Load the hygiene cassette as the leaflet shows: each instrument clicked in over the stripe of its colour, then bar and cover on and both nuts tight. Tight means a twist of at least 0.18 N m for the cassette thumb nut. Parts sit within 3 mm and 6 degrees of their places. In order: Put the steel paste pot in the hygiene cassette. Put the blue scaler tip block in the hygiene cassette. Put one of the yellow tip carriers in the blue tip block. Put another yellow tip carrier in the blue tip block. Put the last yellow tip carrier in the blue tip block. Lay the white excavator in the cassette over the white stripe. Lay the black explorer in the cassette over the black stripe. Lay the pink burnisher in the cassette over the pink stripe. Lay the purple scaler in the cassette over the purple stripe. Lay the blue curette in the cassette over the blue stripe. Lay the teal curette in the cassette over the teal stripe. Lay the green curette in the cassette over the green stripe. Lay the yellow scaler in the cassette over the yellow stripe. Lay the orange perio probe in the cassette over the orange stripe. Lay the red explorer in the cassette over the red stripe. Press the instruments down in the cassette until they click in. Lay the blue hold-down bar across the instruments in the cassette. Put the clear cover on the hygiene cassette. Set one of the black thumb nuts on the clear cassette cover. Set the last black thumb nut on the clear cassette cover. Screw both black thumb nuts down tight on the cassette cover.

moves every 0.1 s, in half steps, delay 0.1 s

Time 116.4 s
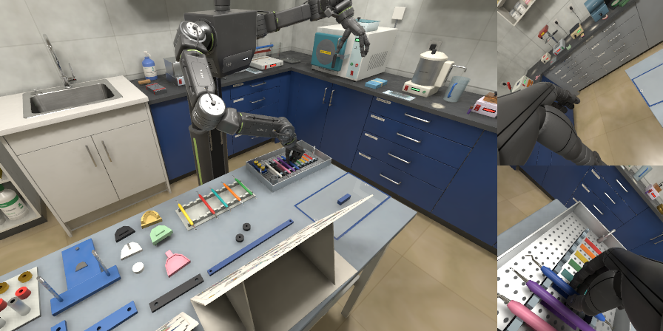C537 R550655468489599491582514556007t512528605i520548605m505547604r491536547l482535542e471582435 L602551505500600500420500559081t513510603i518411604m503410605r489410602l476412586e586521593

R498496501t500499499i500502500m500502500
R498490501t500498499i500503500m500503500
R498484501
R496474502
R491454495i500501500r500500501l500499502e494474481
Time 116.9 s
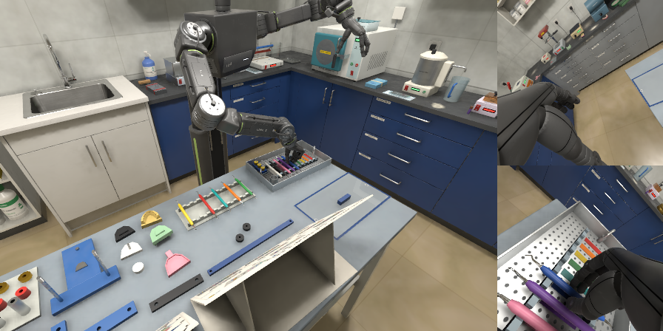C537 R550654468489599491582514556013t512525604i520551605m505551604r491536547l482535542e471582435 L602551504500600500420500559081t513510603i518411604m503410605r489410602l476412586e586521594

R478434486t500501500i500501500m500501500r500499503l501498503
R452432466500498500500i500501500m500501500r500498506l501498505
R424440446m500501501r500500504l500499502
R396460424502498499500m500501501r500500502l500500501
R377476406r500500502l500500501
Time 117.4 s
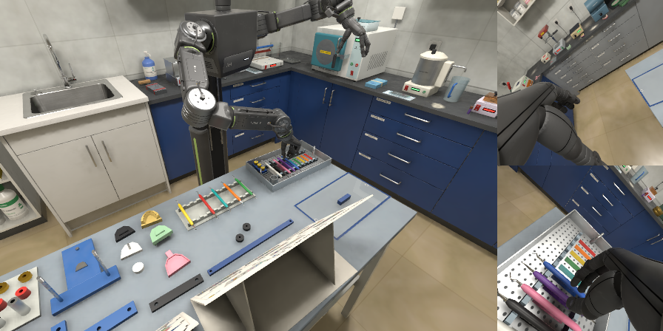C537 R543643463489599491582514556013t512526604i520552605m505552605r492534552l482533547e464575430 L603551504500600500420500559081t513510603i518411604m503410605r489410602l476412586e586521594

R364490396
R360496392503498501500
R357498390r500500502l500500501
R355498389502498499500l500500501
R355498389502498499500l500500501
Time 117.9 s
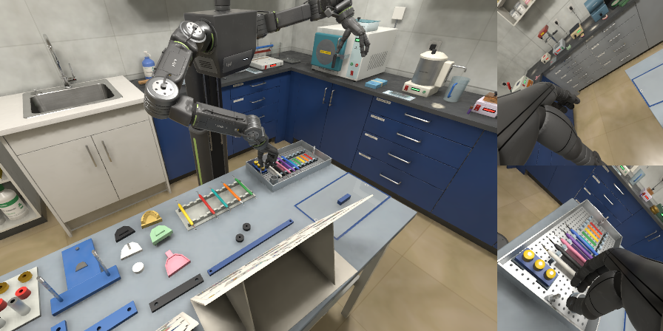C537 R517642443490599492581513557013t512526604i520552605m505552605r492534554l482533548e439565424 L602551504500600500420500559081t513510603i518411604m503410605r489410602l476412586e586521594

R355496389r500500501l500500501
R357496390502498499500
R360500392l501500501
R373508401
R393518416500498500500
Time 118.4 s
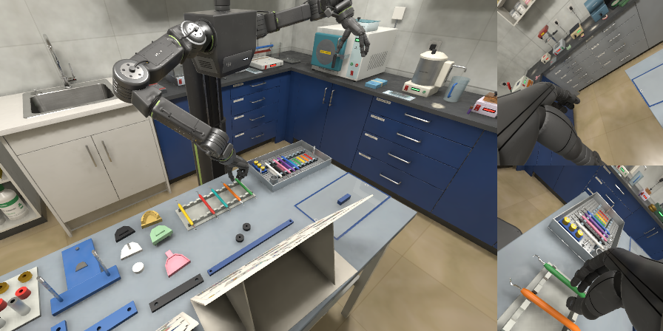C537 R490642421491599494581511558013t512526604i520552605m505552605r492534555l482533549e420554427 L602551504500600500420500559081t513510603i518411604m503410605r489410602l476412586e586521594

R425526444
R455530467
R478524486
hold
hold
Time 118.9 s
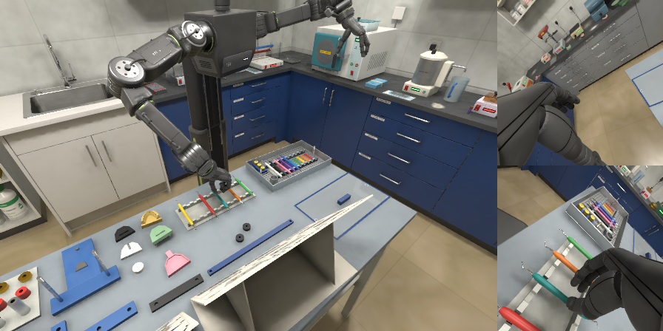C537 R478646411491599494580511559013t512526604i520552605m505552605r492534556l482533550e416553428 L602551504500600500420500559081t513510603i518411604m503410605r489410602l476412586e586521594

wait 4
R502498504
hold
hold
R502498504
hold
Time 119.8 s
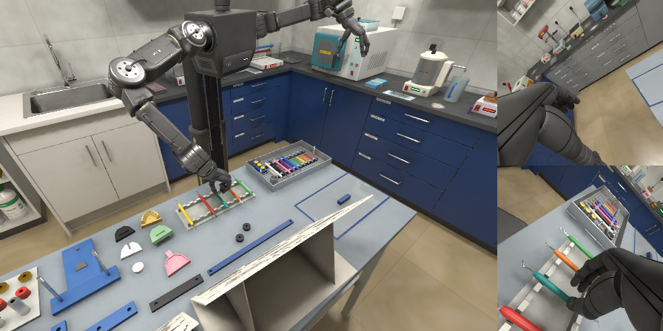C537 R478647412491599494580511559013t512526604i520552605m505552605r492534556l482533550e416553428 L602551504500600500420500559081t513510603i518411604m503410605r489410602l476412586e586521594

hold
R499498503
hold
R497500503
R495506502
R495518502499500498500
R495534502e517514495
R495540504e518520496
R497536503
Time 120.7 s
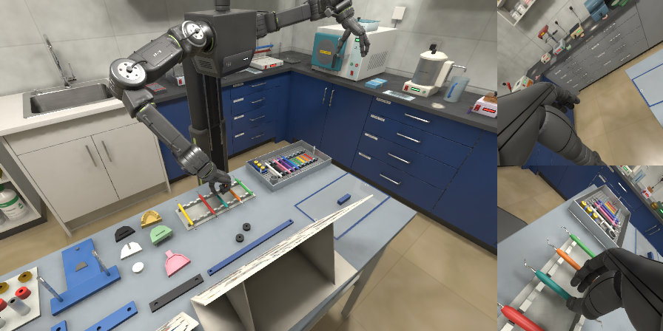C537 R477649412492599494580510559013t512526604i520552605m505552605r492534556l482533550e417554428 L602551504500600500420500559081t513510603i518411604m503410605r489410602l476412586e586521594

R497524503
hold
hold
hold
hold
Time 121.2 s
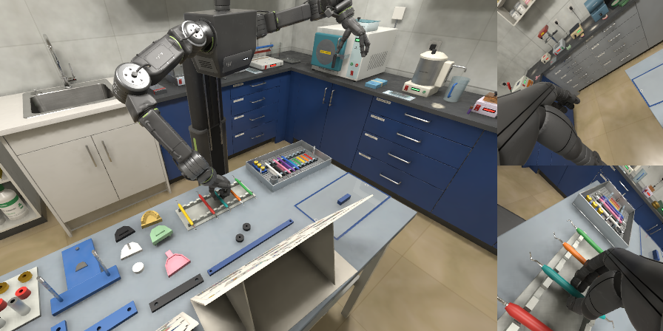C537 R477654412492599493580510559013t512526604i520552605m505552605r492534556l482533550e419557428 L602551504500600500420500559081t513510603i518411604m503410605r489410602l476412586e586521594

Rt500504500i500496500m500495500
hold
Ri500495500m500495500
Rt500504500i500501500m500500499
Rt500503499i499498499m500497498
Rt501508497i499496498m499495497r500500498l500500499
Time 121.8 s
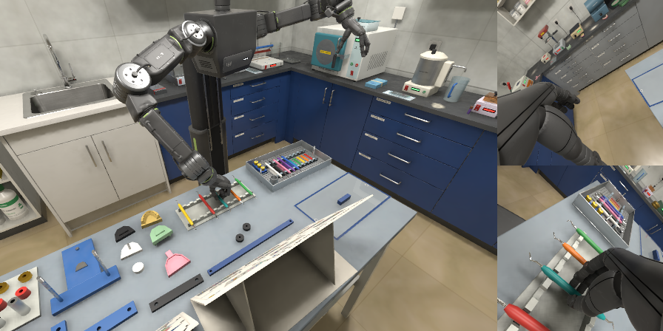C537 R477654412492599493580510559008t513529604i520549606m506549606r492534556l482533550e419557428 L602551504500600500420500559081t513510603i518411604m503410605r489410602l476412586e586521594

Rt501512496i499492498m499492497l500500498
Rt501511496i499493498r500500497
R499494503l501500498
R501488502r500500498l501500498
R502472504r500500498
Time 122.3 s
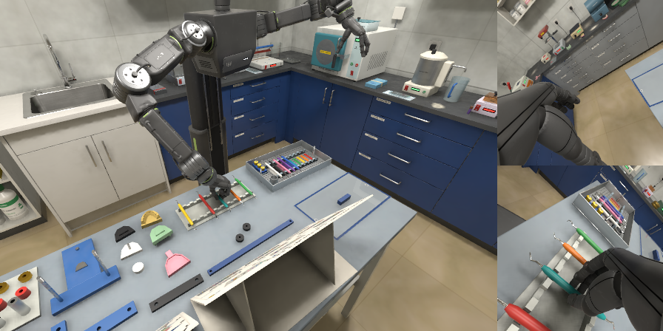C537 R477654412492599493580510559006t513531604i520549605m505548605r492534553l482533548e419557428 L602551504500600500420500559081t513510603i518411604m503410605r489410602l476412586e586521594

R506450508r500500498l500500498
R521436522
R546434541500502500500r500500498l500500498
R576446563
R605464583501502502500
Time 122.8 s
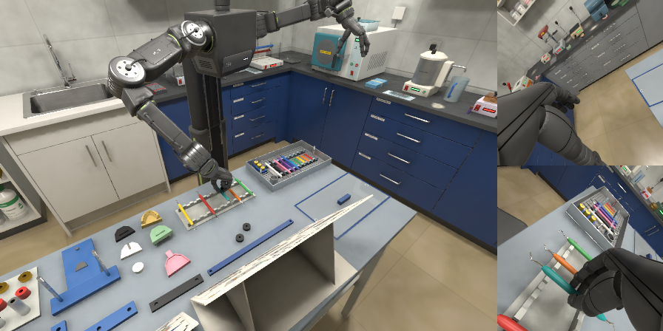C537 R480646414492599493580511559006t513530604i520548605m505548605r492534550l482533545e416552428 L602551504500600500420500559081t513510603i518411604m503410605r489410602l476412586e586521594

R624478596r500501498l500501499
R634488600500502500500
R637492606500504500500e586548482
R637494607e600550484
R636494610498504501500
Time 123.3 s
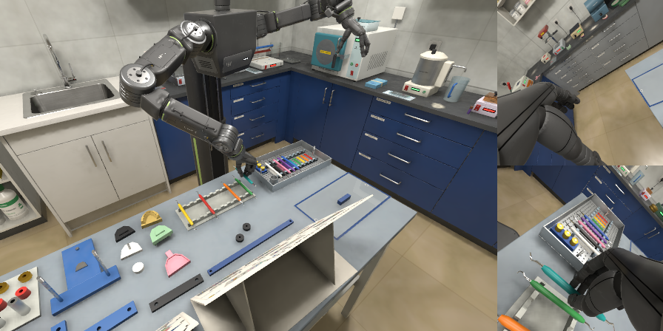C537 R502641431490599494581512558005t513530604i520548605m505548605r492535548l482534543e426558425 L602551504500600500420500559081t513510603i518411604m503410605r489410602l476412586e586521593

R636496608
R635498606
R632500605497502499500
R633500607
R634500609497504499500
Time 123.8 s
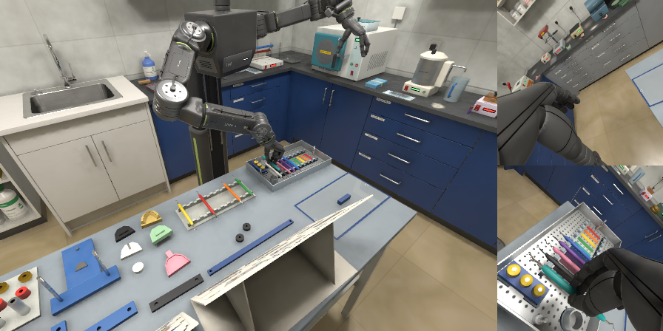C537 R529641451489599493582513556005t513530604i520548605m505548605r492535548l482534543e448568425 L602551504500600500420500559081t513510603i518411604m503410605r489410602l476412586e586521594

R623508601e636540545
R606522586
R578534562500502500500
R548540538
R521534517t500511496m500495498r499501499l500501499
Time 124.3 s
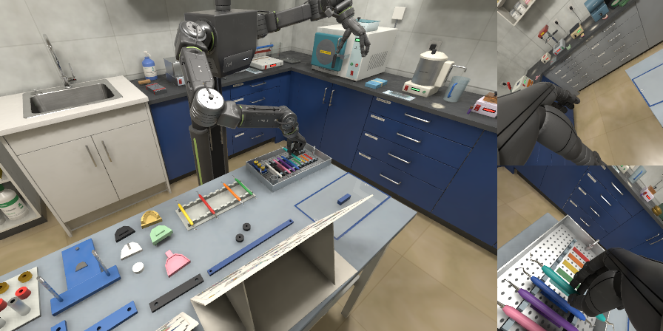C537 R552644469488599492582514555005t513530604i520548605m505548605r492535548l482534543e472577433 L603551505500600500420500559081t513510603i518411604m503410605r489410602l476412586e586521594

R505524507
hold
R498504501
hold
hold
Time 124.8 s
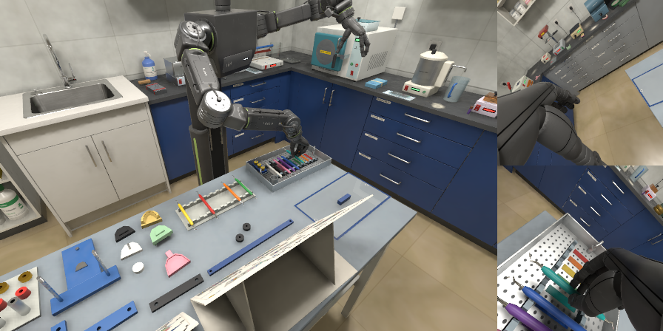C537 R555649472489599492583514555005t512531604i520548605m505548605r491535547l482535542e476579436 L602551504500600500420500559081t513510603i518411604m503410605r489410602l476412586e586521594

hold
hold
R496498500
R495498498
hold
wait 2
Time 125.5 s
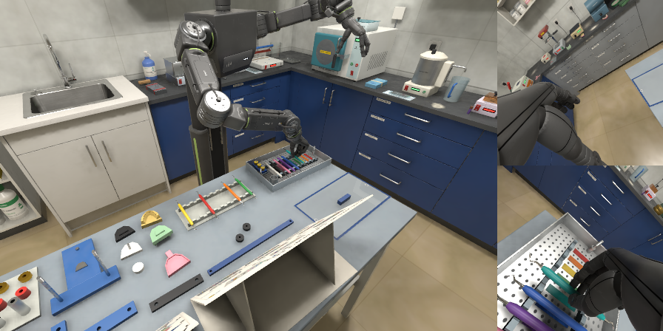C537 R555649471489599492583514555005t512531604i520548605m505548605r491535547l482535542e475579435 L603551504500600500420500559081t513510603i518411604m503410605r489410602l476412586e586521594

R496506502
R496514502
R495524502497498499500
R495528502
R496528502
R496526502
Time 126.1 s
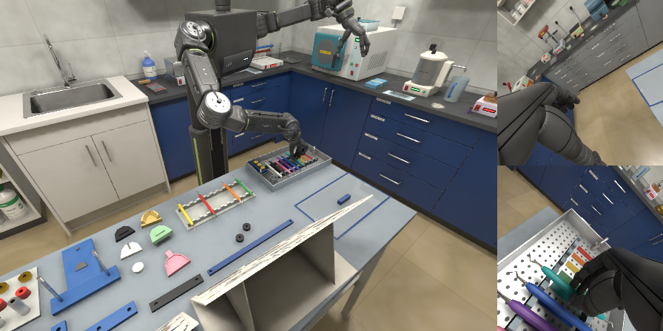C537 R554652471489599491582514555005t512531604i520548605m505548605r491535547l482535542e475580436 L603551504500600500420500559081t513510603i518411604m503410605r489410602l476412586e586521594

R498520501
R498516501
hold
hold
hold
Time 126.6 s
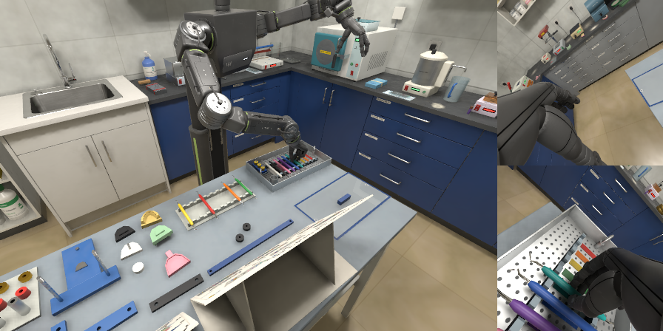C537 R554655472489599491582514555005t512530604i520547605m505547605r491535547l482535542e476582438 L602551505500600500420500559081t513510603i518411604m503410605r489410602l476412586e586521594

R498508501
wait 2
Rt501507498i500498499m500498499
R497504499t500501500i500501500m500501500
R498504501t500499500
R498502501t500499500i500502500m500502500
R499496503t500499500i500502500m500502500
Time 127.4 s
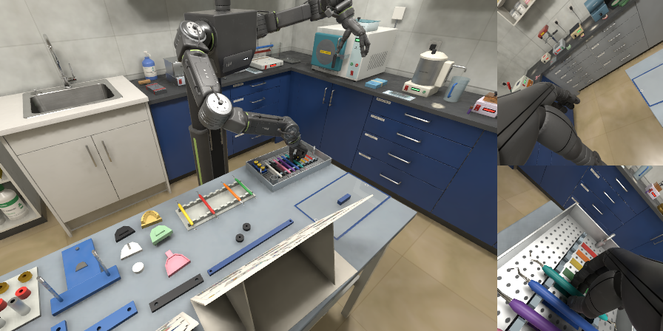C537 R555656472489599491582514555008t512527604i520548605m505548605r491535547l482535542e476582438 L603551504500600500420500559081t513510603i518411604m503410605r489410602l476412586e586521594

R499492503
R498486501
R497476499
R494456496t500500499
R484438489i500501500m500502500r500500501l500500501
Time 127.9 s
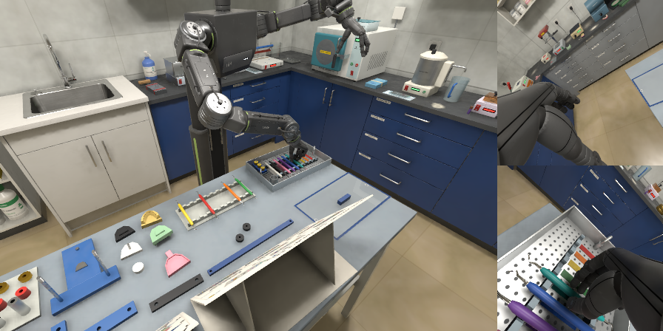C537 R555654472489599491582514555011t512526604i520550605m505550605r491535547l482535542e476582437 L603551505500600500420500559081t513510603i518411604m503410605r489410602l476412586e586521594

R464432472t501500500i500502500r500499503l500499503
R440436452r501498504l501498505
R413452432502498499500r500499505l500499503
R388470414l501498503e389452451
R374486403504496500500r500500502l501499502
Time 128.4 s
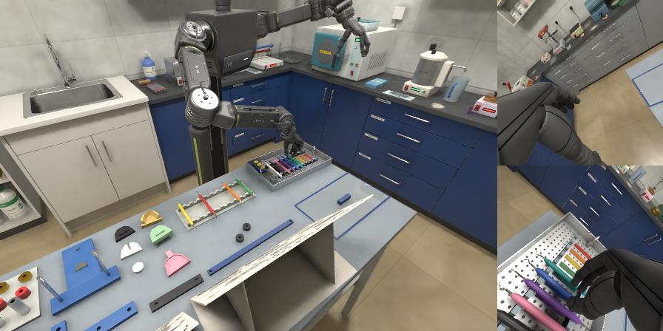C537 R546642464490599491582513555013t513526604i520552605m505552605r492534552l482533547e467576430 L603551505500600500420500559081t513510603i518411604m503410605r489410602l476412586e586521594

R367492397r500500502l501499502
R364498396503496501500
R364500396502496499500r500500502l500500501
R367502397
R370506400502498499500
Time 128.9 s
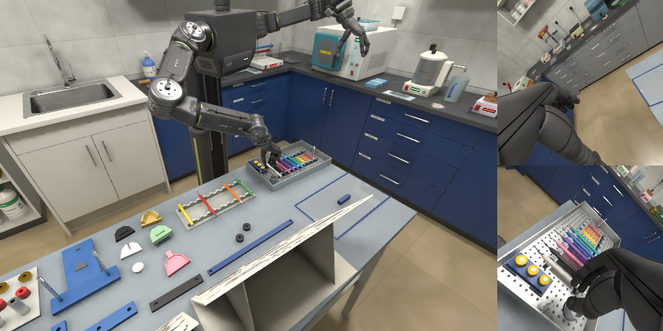C537 R521641444491599493581512558013t513526604i520552605m505552605r492534555l482532549e442566424 L602551504500600500420500559081t513510603i518411604m503410605r489410602l476412586e586521594

R386514411502498499500l500501501
R406526426
R435530448
R460530470
R478522486
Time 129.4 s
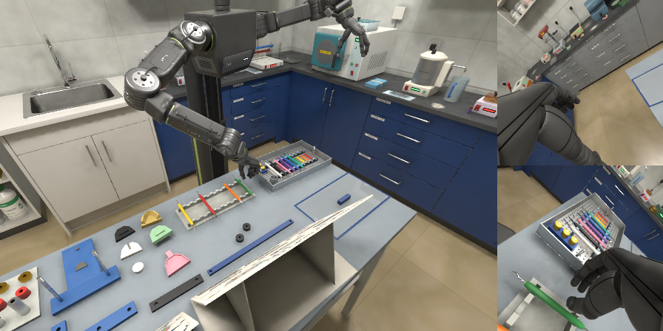C537 R502645429492599494580510559013t513526604i520552605m505552605r492534555l482533550e427559425 L602551504500600500420500559081t513510603i518411604m503410605r489410602l476412586e586521594

hold
hold
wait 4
R502498504
hold
hold
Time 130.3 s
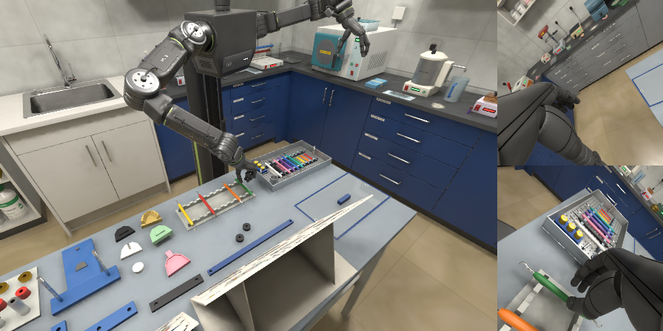C537 R500647428491599494580511559013t513526604i520552605m505552605r492534555l482533550e426560426 L602551504500600500420500559081t513510603i518411604m503410605r489410602l476412586e586521594

hold
hold
R496504502
R494512501
R494526501
R495538502
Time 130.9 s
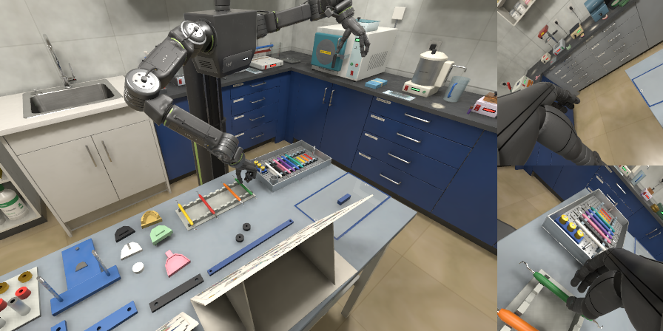C537 R500648428491599494580511559013t513526604i520552605m505552605r492534555l482533550e426560426 L602551504500600500420500559081t513510603i518411604m503410605r489410602l476412586e586521594

R495538502
R497530503
R497516503
hold
hold
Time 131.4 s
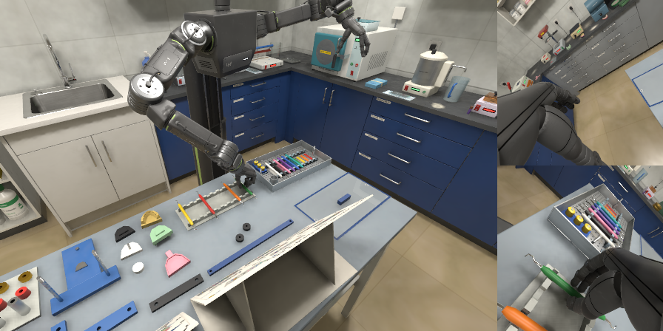C537 R499654428491599494580511559013t513526604i520552605m505552605r492534555l482533550e428564426 L602551504500600500420500559081t513510603i518411604m503410605r489410602l476412586e586521594

hold
Rt500502500i500499500m500498500
Rt500504500i500497500m500496500
hold
Rt500504500i500497500m500496500
Rt500499500i500496500m500501500
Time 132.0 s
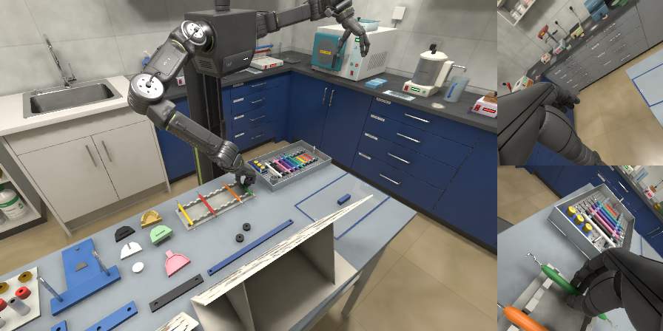C537 R499654428491599494580511559008t513529605i520550605m505549605r492534555l482533550e428564426 L602551504500600500420500559081t513510603i518411604m503410605r489410602l476412586e586521594

R499492503t500501500i500501500m500499500
R499480503t501506498i500499499m500497498r500500499l500500499e500488496
R502462504t501512496i499497498m500495497r500500498l500500498e493476494
R508444508t501514495i499494498m500494497r500500497
R525436522l501500498
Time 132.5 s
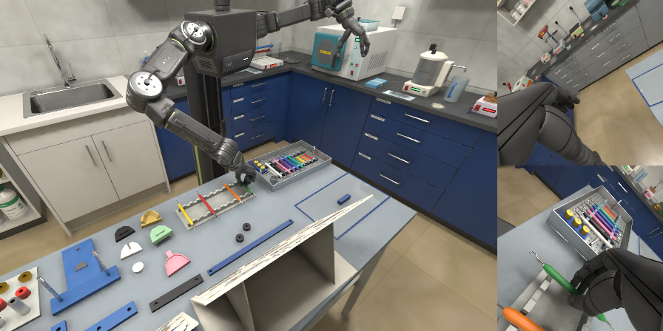C537 R499651428491599494580511559006t513530604i520549605m506549604r492534554l482533549e427562426 L602551504500600500420500559081t513510603i518411604m503410605r489410602l476412586e586521594

R548440538500502500500t501512496m499494498r500500498l501501498
R577454560t501511496r500500498
R604470576r500500498l500500498
R620482589500502500500
R627490599498502501500r500500498l500500498e612544496
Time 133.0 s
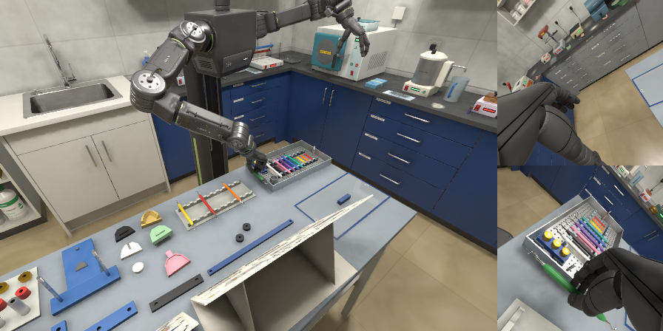C537 R512642437491599494581511558006t513531604i520549605m505548605r492534551l482534546e431561424 L602551504500600500420500559081t513510603i518411604m503410605r489410602l476412586e586521594

R627492603498504501500
R626494606
R625496604498504501500r500501498l500501498
R627498603
R624500602
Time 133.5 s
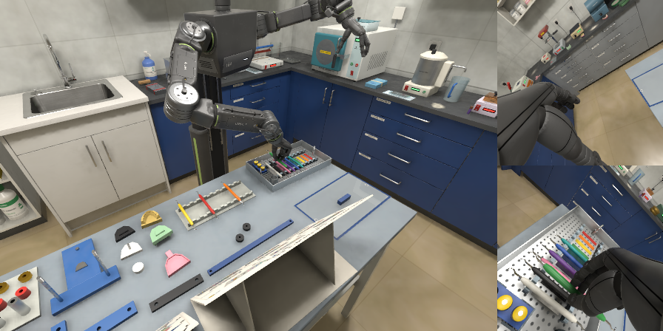C537 R536641456489599493582513556006t513531604i520549605m505548605r492534548l482534544e453570425 L602551504500600500420500559081t513510603i518411604m503410605r489410602l476412586e586521594

R621504600498502501500
R604518585r500501499
R580530567e591528552
R550538543499502498500e559522539
R524538524
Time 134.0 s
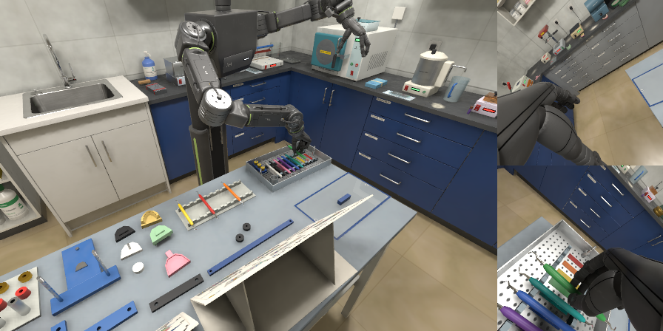C537 R557644473488599493582514555006t513531604i520549605m505549605r492535547l482535543e477577434 L603551505500600500420500559081t513510603i518411604m503410605r489410602l476412586e586521594

hold
R499516503
hold
hold
hold
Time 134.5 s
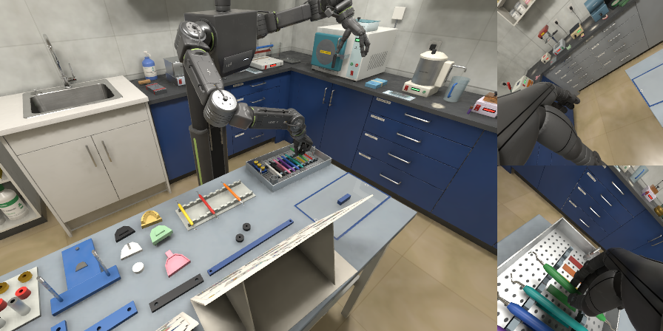C537 R559649475489599493583514555006t513531604i520549605m505549605r492535547l482535543e480580438 L602551504500600500420500559081t513510603i518411604m503410605r489410602l476412586e586521594

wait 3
R496498500
R495498498
hold
Rt500511496r499501500
hold
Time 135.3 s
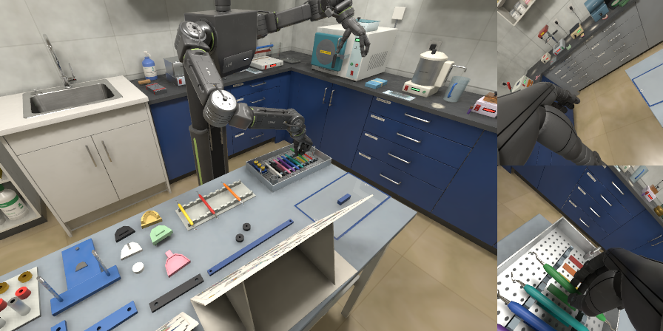C537 R559649475489599492583514555006t513531604i520549605m505549605r492535547l482535543e480580438 L603551504500600500420500559081t513510603i518411604m503410605r489410602l476412586e586521594

hold
R497506499500498500500
R497512499498496501500
R496522500
R496528502498496501500
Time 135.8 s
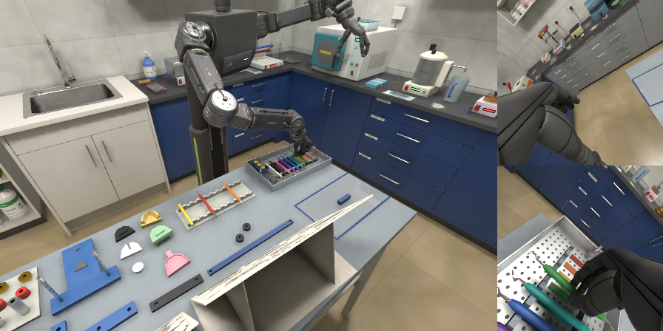C537 R559650474489599492582514556006t512531604i520549605m505549605r491536547l482535543e480580438 L603551504500600500420500559081t513510603i518411604m503410605r489410602l476412586e586521594

R496528502
R498526501
R498520501
R498516501
hold
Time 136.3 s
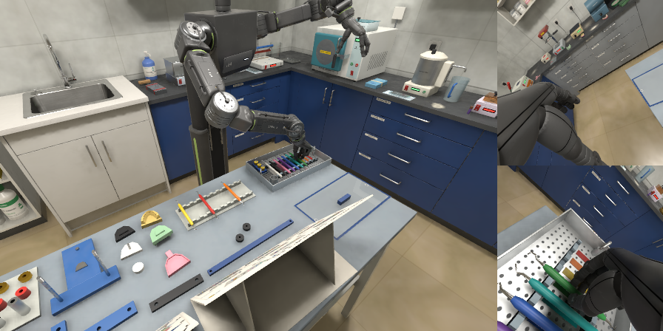C537 R559655474488599491581514557006t512531604i520549605m505548605r491536547l482535543e481582440 L603551505500600500420500559081t513510603i518411604m503410605r489410602l476412586e586521594

R497506499
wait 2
Rt500508497i499496498m500496498
R497504499t500503499i500499499m500499499
R499502498t500499500i500501500m500501500
Rt500499500i500502500m500502500
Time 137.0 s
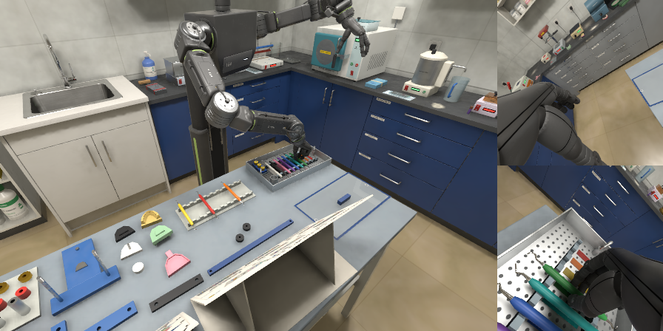C537 R559655475489599491581514557007t512530604i520549604m505549604r491536547l482535543e481582440 L603551505500600500420500559081t513510603i518411604m503410605r489410602l476412586e586521594

R500498500t500499500
R498494501i500501500m500501500
R497488503
R495478502
R491456500
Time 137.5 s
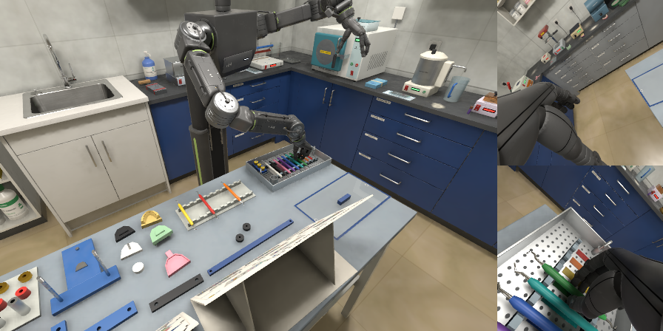C537 R559655474488599491581515557010t513528604i520551604m505550604r491536547l482535543e481582440 L603551504500600500420500559081t513510603i518411604m503410605r489410602l476412586e586521594

R482438493m500501500r500500501l500500501
R463432475t500499501i500501501r500499504l500500502
R436440454502500499500m500502501r500499503l500499502
R407458429t500499501r500499505l501498504
R384474411502498499500t500499500r500500503l500499503e385458444
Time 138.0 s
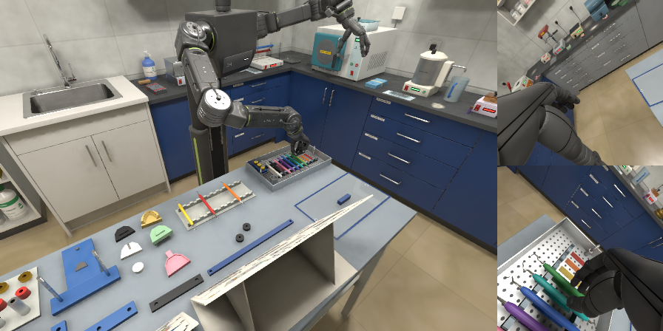C537 R552644469489599491581514557012t512527605i520552605m505552605r491535551l482534546e472576432 L603551505500600500420500559081t513510603i518411604m503410605r489410602l476412586e586521594

R371486402r500501503e375454450
R366492400r500500502l500500501
R364494401l501500501
R365494402l501500501
R366496400503500501500r500499501l500500501
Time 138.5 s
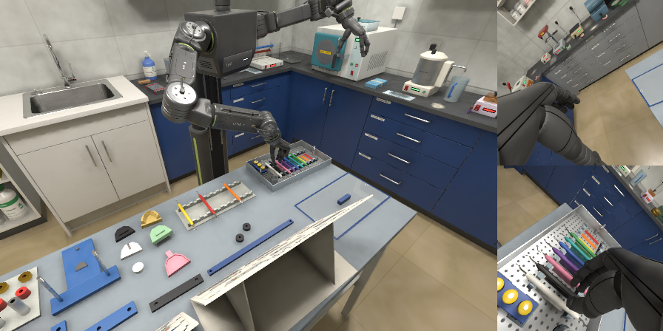C537 R530642452490599492581513558013t512527604i520552605m505552605r491535554l482533548e452569425 L602551504500600500420500559081t513510603i518411604m503410605r489410602l476412586e586521594

R366496395l500500501
R363498394l500500501
R363498394r500500501
R362498397500498500500
R366498400
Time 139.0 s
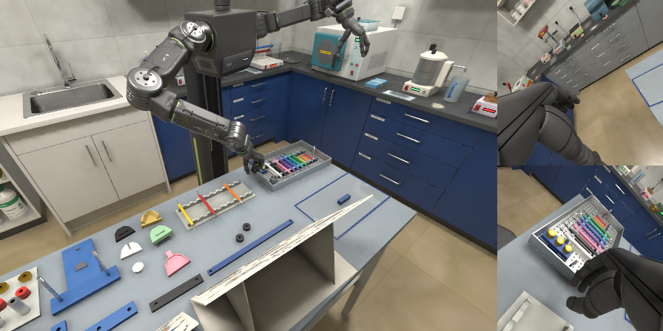C537 R504641432490599493581512558013t512527604i520552605m505552605r491534555l482533549e429559425 L602551504500600500420500559081t513510603i518411604m503410605r489410602l476412586e586521594

R366498400
R366498400500500500500
R365498402
R364496405502500499500
R365496407
